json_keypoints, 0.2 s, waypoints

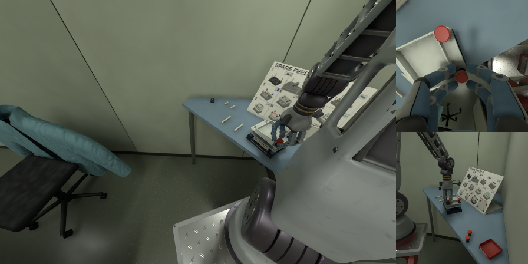R 532 -263 115, 0 0 -100, -99 10 0, 19, tips 18 -19 146, 18 16 146, -18 16 146, -18 -16 146. Base. Camera 307 166 527, 66 -21 -73, -30 -95 0
{"arm": {"points": [532.4, -263.0, 234.8, 551.7, -264.7, 114.8, 513.2, -260.7, 114.8], "thumb": [18.4, -18.5, 146.3], "index": [18.4, 16.1, 145.8], "middle": [-18.4, 16.0, 145.9], "ring": [-18.4, -16.4, 145.9]}, "base": [0.0, 0.0, 0.000]}

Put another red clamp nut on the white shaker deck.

{"arm": {"points": [532.6, -263.0, 235.3, 556.2, -253.1, 115.3, 508.6, -272.3, 115.3], "thumb": [18.4, -23.8, 147.1], "index": [18.4, 23.6, 147.3], "middle": [-18.4, 23.4, 146.6], "ring": [-18.4, -23.7, 146.8]}, "base": [-0.6, 0.2, 0.000]}
